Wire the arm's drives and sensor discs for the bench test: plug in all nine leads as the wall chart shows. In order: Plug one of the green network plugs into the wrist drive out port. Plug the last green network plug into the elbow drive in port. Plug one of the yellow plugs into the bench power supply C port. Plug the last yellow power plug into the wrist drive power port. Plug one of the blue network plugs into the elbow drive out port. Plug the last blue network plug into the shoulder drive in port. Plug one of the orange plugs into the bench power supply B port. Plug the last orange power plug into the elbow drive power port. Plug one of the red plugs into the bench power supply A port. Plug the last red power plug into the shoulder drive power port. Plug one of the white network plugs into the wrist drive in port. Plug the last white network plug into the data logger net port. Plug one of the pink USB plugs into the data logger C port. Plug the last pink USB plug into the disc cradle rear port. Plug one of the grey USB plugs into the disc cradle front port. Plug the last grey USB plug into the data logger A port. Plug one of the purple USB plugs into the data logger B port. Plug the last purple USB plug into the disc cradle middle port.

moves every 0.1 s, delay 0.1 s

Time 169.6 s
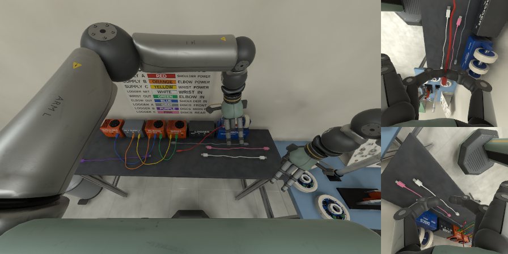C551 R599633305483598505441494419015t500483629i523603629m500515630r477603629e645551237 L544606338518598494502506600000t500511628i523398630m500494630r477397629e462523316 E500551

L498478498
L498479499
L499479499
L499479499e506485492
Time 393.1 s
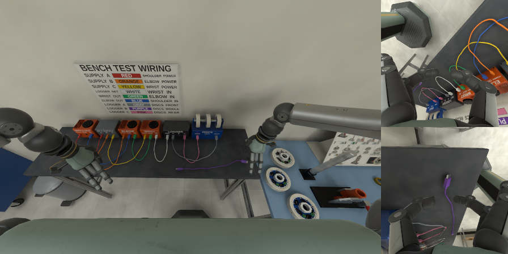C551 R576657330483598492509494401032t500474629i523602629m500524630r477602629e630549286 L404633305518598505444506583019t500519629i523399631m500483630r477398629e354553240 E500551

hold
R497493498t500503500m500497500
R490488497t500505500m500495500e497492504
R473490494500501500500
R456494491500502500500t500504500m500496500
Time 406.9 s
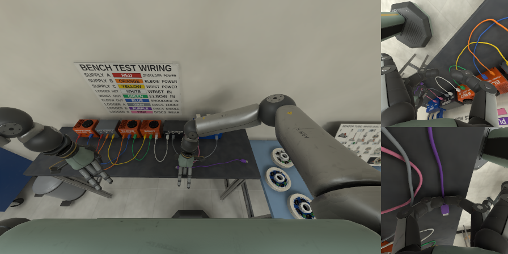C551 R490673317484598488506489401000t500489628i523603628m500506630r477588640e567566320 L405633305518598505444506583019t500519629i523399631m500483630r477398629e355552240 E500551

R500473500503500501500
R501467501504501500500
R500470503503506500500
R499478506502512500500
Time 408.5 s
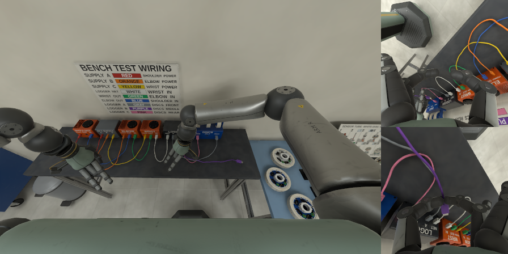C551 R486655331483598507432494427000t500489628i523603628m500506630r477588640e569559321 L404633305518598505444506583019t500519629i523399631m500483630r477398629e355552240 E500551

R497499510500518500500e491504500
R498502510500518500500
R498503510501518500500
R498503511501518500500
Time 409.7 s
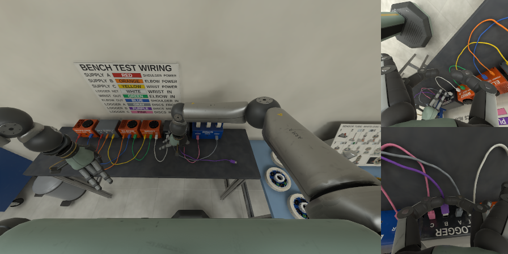C551 R482662347491598517400491497000t500489628i523603628m500506630r477588640e557568320 L405633305518598505444506583019t500519629i523399631m500483630r477398629e355552240 E500551

R501504503501503502500
hold
R501500499500500501500
hold
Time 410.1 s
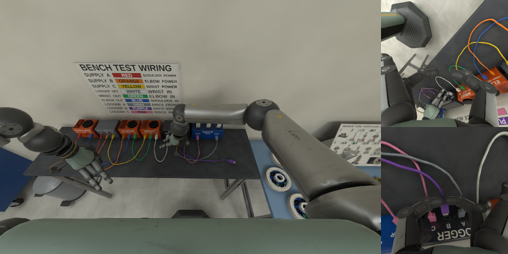C551 R482664349490598518401489501000t500489628i523603628m500506630r477588640e558570320 L405633305518598505444506583019t500519629i523399631m500483630r477398629e355553240 E500551

hold
hold
R501499500
R501499500500501500500
R500500502498500500500
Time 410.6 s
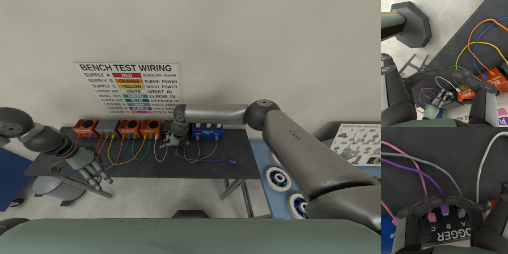C551 R482664349489598518401489501000t500489628i523603628m500506630r477588640e558571320 L405633305518598505444506583019t500519629i523399631m500483630r477398629e355553240 E500551

R500501507496500500500
R500501512495500500500
R500500514496500500500
R500499513
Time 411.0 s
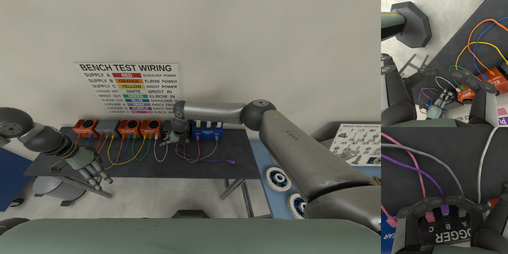C551 R481665353489599512401489502000t500489628i523603628m500506630r477588640e556571319 L405633305518598505444506583019t500519629i523399631m500483630r477398629e355553240 E500551

R502498511499500500500
R502497507
R502496505
R502496504
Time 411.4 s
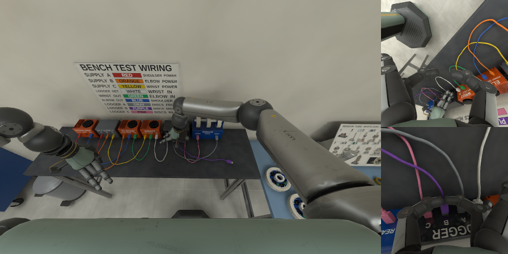C551 R481664357489599510401489501000t500489628i523603628m500506630r477590640e553570320 L405633305518598505444506583019t500519629i523399631m500483630r477398629e355552240 E500551

hold
hold
hold
R502497506503500500500
R502497508504500500500
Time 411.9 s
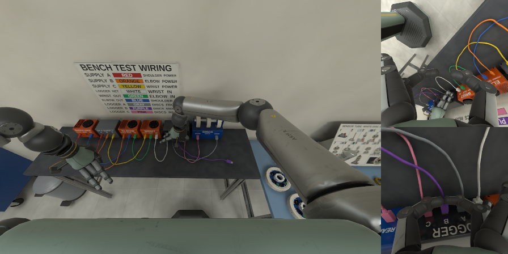C551 R481664357489599510401489502000t500489628i523603628m500506630r477589640e552570320 L405633305518598505444506583019t500519629i523399631m500483630r477398629e355552241 E500551

R503496509499499501500
R503495510495498501500
R501496510497502500500
R499499507502506500500
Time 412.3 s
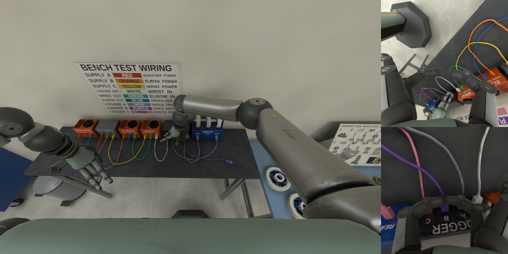C551 R481663359488599507401488500000t500489628i523603628m500506630r477588640e551569320 L405633305518598505444506583019t500519629i523399631m500483630r477398629e355552241 E500551

R501499506504503500500
R502498506503499500500
hold
hold
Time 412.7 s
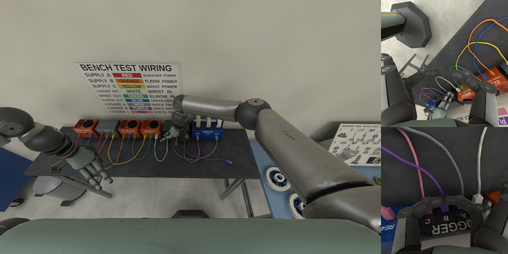C551 R481663359489599509401489502000t500489628i523603628m500506630r477588640e551569320 L405633305518598505444506583019t500519629i523399631m500483630r477398629e355552241 E500551

R502498504
R502499502501500501500
R501499499
R501499497e499497501
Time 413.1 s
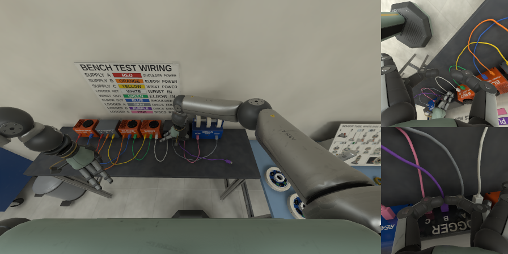C551 R481663359489599510401489502000t500489628i523603628m500506630r477588640e552569320 L405633305518598505444506583019t500519629i523399631m500483630r477398629e355552241 E500551

R501499497
hold
hold
hold
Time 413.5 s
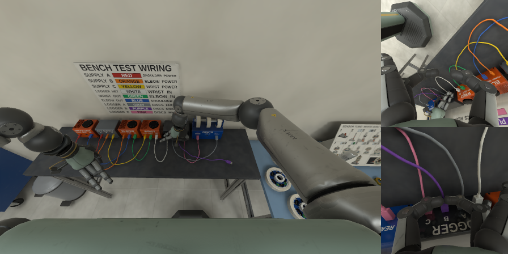C551 R481664358489599510401488502000t500489628i523603628m500506630r477588640e552569320 L405633305518598505444506583019t500519629i523399631m500483630r477398629e355552240 E500551

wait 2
Rt500498501i500499501m500506501r500513490
Rt500494501m500510500r500514489
Rt500491501m500513500r500511492
Rt500491501m500508500
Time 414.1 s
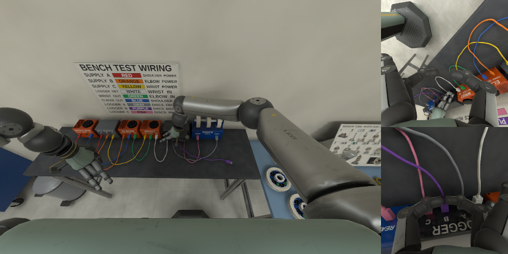C551 R481664358489599510401488502004t500488628i523603628m500509630r477596635e553569320 L405633305518598505444506583019t500519629i523399631m500483630r477398629e355553240 E500551

Rt500493500m500502500r500504497
Rt500495500
R502497499501500499500
R501490499503500498500t500498501
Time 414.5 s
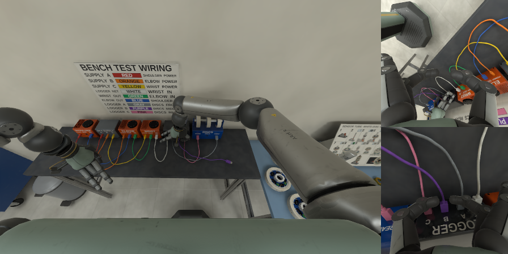C551 R481663358489599510401488502018t500481628i523603629m500516630r477602630e552569320 L405633305518598505444506583019t500519629i523399631m500483630r477398629e355552240 E500551

R504482494505498497500t500501501 L505499499
R511475484505495497500t500503500 L514501500500502500500
R519473474504492498500t500504500 L526502503500505500500
R527474469502489499500e533474504 L540503506500508500500
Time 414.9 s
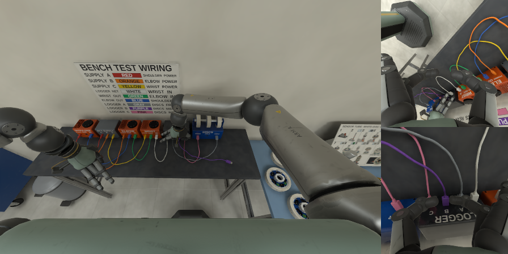C551 R483657355492598516400493498019t500480629i523603629m500516630r477601630e556565321 L407634305518598504445506583019t500519629i523399631m500483630r477398629e356551242 E500551

R535480467500487500500e540475501 L549505507500509500500
R542484469499487500500e546482497 L554506508500510500500e515482558
R546488474499489500500 L555506508501510500500
R549491478499489499500 L556507507501510500500
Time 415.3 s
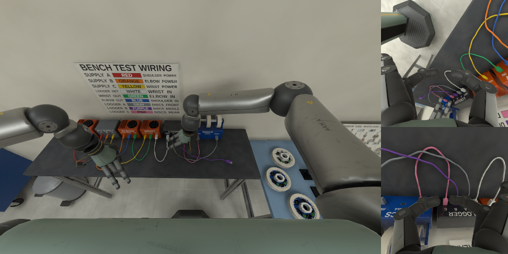C551 R497648342490598517402494480016t500483629i523603629m500516630r477601630e574555321 L426636308518598502456506590019t500519629i523399631m500483630r477398629e359543263 E500551

R550492480499490499500 L556506508501510500500
R550493480499490500500 L556506508500510499500e540494558
R550492480499490500500 L555506508500510499500e543495553
R550492480500490500500 L555505507500511499500e547499548
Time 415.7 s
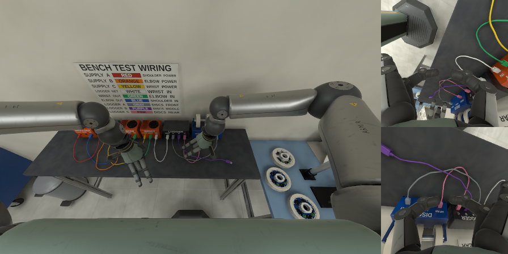C551 R518644333488598515407494465016t500483629i523603629m500516630r477601630e597552314 L450639312518598499471506595019t500519629i523399631m500483630r477398629e374539290 E500551

R550492480500490500500 L556506507501511500500e550501545
R549493480499490500500 L555506507501510500500e552503539
R549492480499490499500 L555506508500510499500e552504533
R549492481500491499500 L554506508500510499500
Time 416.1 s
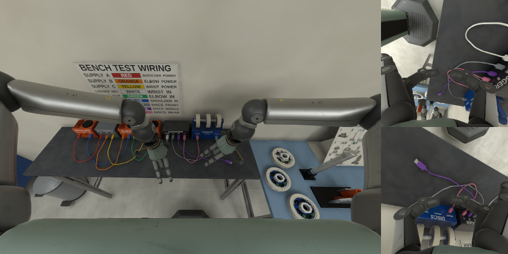C551 R539641324486598513413493451016t500483629i523603629m500516630r477601630e618550299 L474642315517598497486506599019t500519629i523399631m500483630r477398629e396539309 E500551

R549492480500491500500 L555506508501510500500
R548493481499490500500e533496449 L554506507501510500500
R549493481499490499500 L554506508500510499500
R548492481500490499500 L553507508500510499500
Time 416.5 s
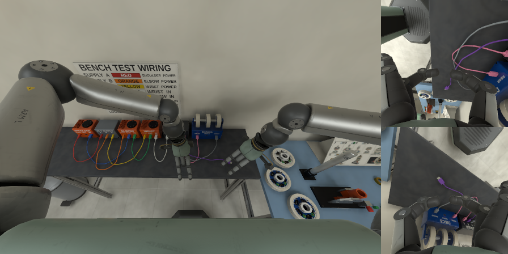C551 R561638316484598510421493439016t500483629i523603629m500516630r477601630e636549276 L498646319517598494502506600019t500519629i523399631m500483630r477398629e420542320 E500551

R548492480500490499500 L553507508501510500500
R548492480500490500500 L553506507501510500500e559503502
R548493480499490500500 L554506507500511499500e558504498
R545493482499491499500 L553508508501510499500
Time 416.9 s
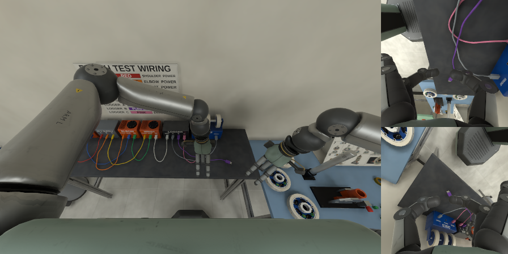C551 R582635308483598508431494427016t500483629i523603629m500516630r477601630e644550250 L521649323515598491517507598019t500519629i523399631m500483630r477398629e444545323 E500551

R538493485500492499500 L549515508501509499500
R527495489500494499500 L544524507501509500500
R516497493 L534526505501507500500
R506498496 L522520503501504499500
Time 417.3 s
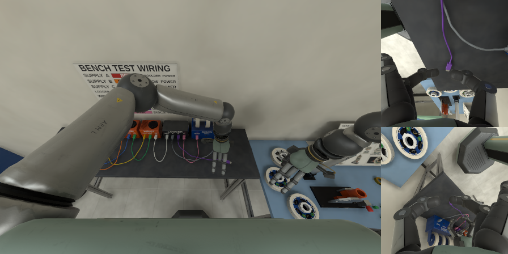C551 R599633302482598506440494420016t500483629i523603629m500516630r477601631e645551234 L543656326514598489532507595019t500519629i523399631m500483630r477398629e468551319 E500551

R500498498500499500500 L511512502501502499500
L504505500
L500502499
L499500499500500500500
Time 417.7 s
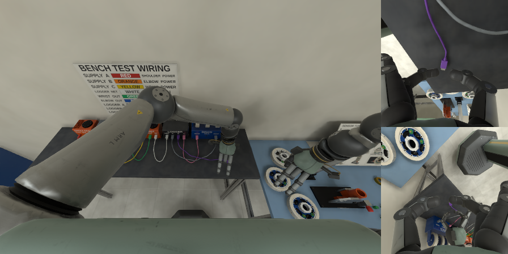C551 R601632302482598506442494419016t500483629i523603629m500516630r477601631e645551232 L550662327514598488536506593019t500519629i523399631m500483630r477398629e477556315 E500551

L499499499
hold
hold
hold
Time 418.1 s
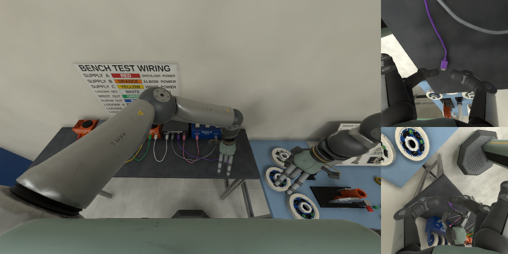C551 R601632302482598506442494419016t500483629i523603629m500516630r477601630e645551232 L550663327514598488536506593019t500519629i523399631m500483630r477398629e477556315 E500551

R498499499
R497499500 L497499499
hold
L497499499
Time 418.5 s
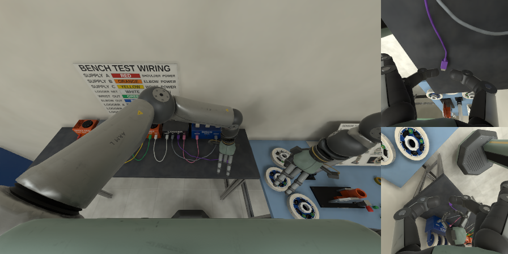C551 R600632302482598506442494419016t500483629i523603629m500516630r477601631e645551233 L550663328514598488536506593019t500519629i523399631m500483630r477398629e477556315 E500551

hold
hold
L499500498t500499500i500498498
L498507498500502500500t500498499m500502499
L497515498500505500500t500495498i500500499m500506497r500502502e503518496
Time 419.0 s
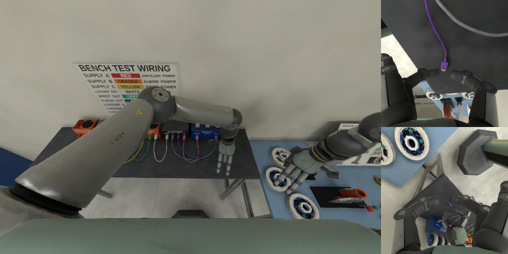C551 R600632302482598506442494419016t500483629i523603629m500516630r477601631e645551233 L550663327514598488536506593018t500519629i523399631m500483630r477398629e476556315 E500551

L497520498500505499500t500499500i500498498m500502500r500499500
L497522498500504499500t500496499i500499499m500506498r500503503
L498518499t500501501i500496496m500498502r500499499e505517494
L499511498500501500500e505515495
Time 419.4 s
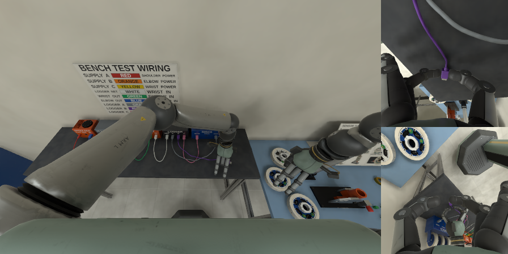C551 R600632302482598506442494419016t500483629i523603629m500516630r477601631e645551233 L549671327514598487542506591012t500516628i523402633m500486629r477398630e477563314 E500551

L499505499t500502501
Li500498498
Li500497497
L498501499t500503502m500499500
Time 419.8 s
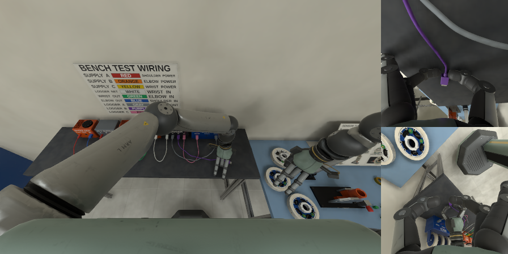C551 R600632302482598506442494419016t500483629i523603629m500516630r477601631e645551233 L549674327513598487543506590013t500516628i523401633m500485630r477398629e478566313 E500551

Lt500500502i500495495m500501500
L499501498t500496501i500496496m500505500
L500501498
Lm500505500
Lt500497501m500505500
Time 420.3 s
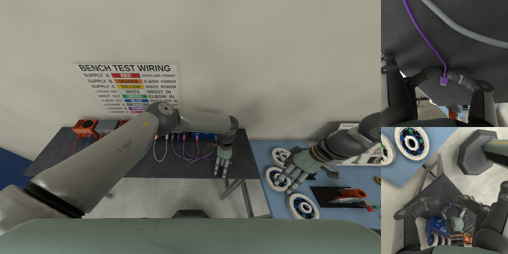C551 R600632302482598506442494419016t500483629i523603629m500516630r477601630e645551233 L549674327513598487543506590006t500513628i523401632m500489630r477397629e478566313 E500551

Lm500504500
Lt500498501m500504500
Lt500501500m500502499
Lt500498499i500498498m500505497r500503503
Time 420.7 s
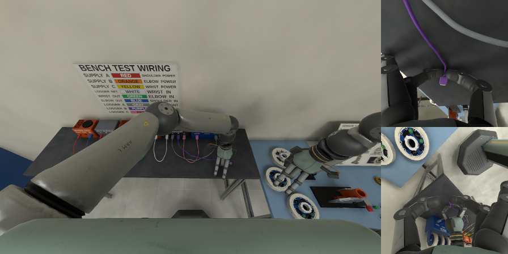C551 R600632302482598506442494419016t500483629i523603629m500516630r477601630e645551233 L549674327513598487543506590001t500511628i523401633m500492631r477397629e478566313 E500551

Li500499499r500505504
Li500501500r500506505
Lr500505504
Lr500504503
hold
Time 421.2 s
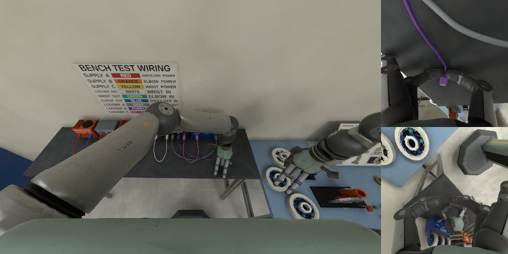C551 R600632302482598506442494419016t500483629i523603629m500516630r477601630e645551233 L549674327513598486543507590001t500511628i523402633m500493630r477403634e478566313 E500551

hold
Lr500501501
Lr500501501
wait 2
Li500495496r500492494
Li500494495
Li500494494r500494495
Lr500497497
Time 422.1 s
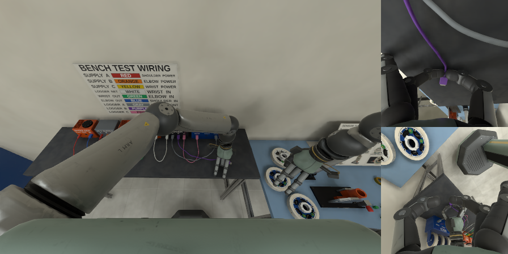C551 R600632302482598506442494419016t500483629i523603629m500516630r477601631e645551233 L549674327513598487543507590001t500511627i523400632m500493630r477400632e479566313 E500551

Li500500499r500497497
Li500500501r500497497
hold
hold
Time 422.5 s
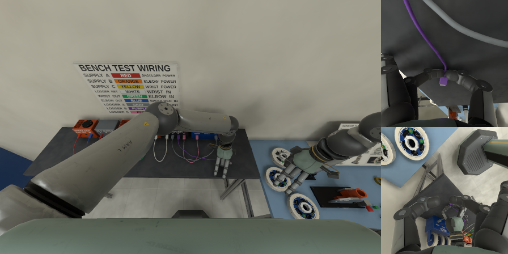C551 R600632302482598506442494419016t500483629i523603629m500516630r477601630e645551233 L549674327513598487543506590001t500511627i523400632m500493630r477399631e478566313 E500551

hold
L498492499
L498482499
L499471499i500503503
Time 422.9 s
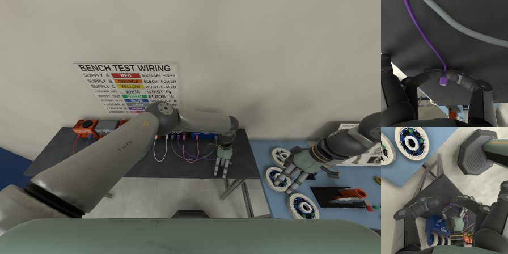C551 R600632302482598506442494419016t500483629i523603629m500516630r477601631e645551233 L549673327513598487543506590001t500511628i523400631m500493630r477400631e478566313 E500551

L499466498500499500500
L497470500500494500500
L495478502500489500500
L494486503500485500500
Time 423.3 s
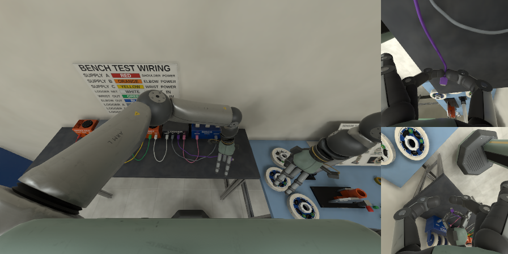C551 R600632302482598506442494419016t500483629i523603629m500516630r477601630e645551233 L549661327514598488539506592001t500511628i523402633m500493630r477400631e474558316 E500551

L493493504500483500500i500499499
L493496503500482500500
L493496503500481500500
L493497503500481500500
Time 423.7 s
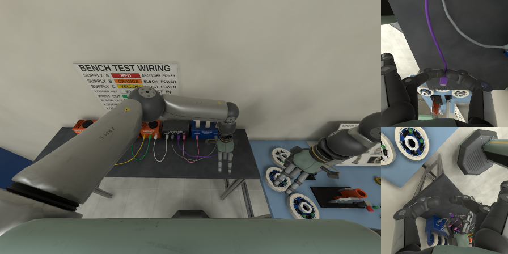C551 R600632302482598506442494419016t500483629i523603629m500516630r477601630e645551233 L547657329516598492516506599001t500511628i523402633m500493630r477400631e468558318 E500551

L492498503500482500500
L492498504500482500500
L492498504500481500500
L492498504500481500500
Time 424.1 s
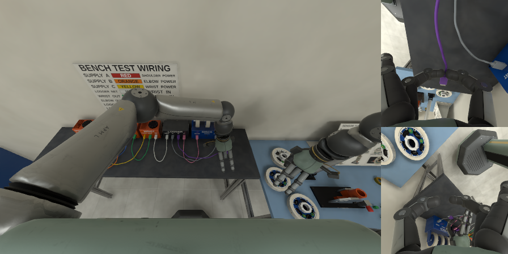C551 R600632302482598506442494419016t500483629i523603629m500516630r477601631e645551233 L544656331518598497487506599001t500511628i523402633m500493630r477400631e463560320 E500551

L492498504500481500500
L492498503500482500500
L491499503500482500500
L492499504500482499500
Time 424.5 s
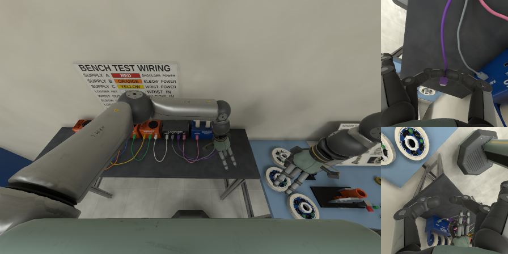C551 R600632302482598506442494419016t500483629i523603629m500516630r477601631e645551233 L541655333518598501460506591001t500511628i523402633m500493630r477400631e459562320 E500551

L492499505500481499500
L491500505500481500500
L491500505500482500500
L491501505501482500500
